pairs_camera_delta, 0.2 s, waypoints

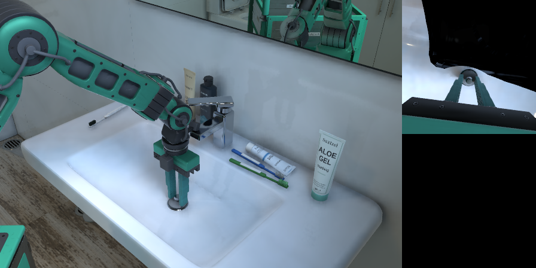R -66 178 1128, 0 84 55, 73 38 -57, 35. Camera 1550, 0 -84 -55

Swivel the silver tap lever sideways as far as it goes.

position x=+0 y=-2 z=-1 rotation rx=-0.1 ry=+0.0 rz=+0.0
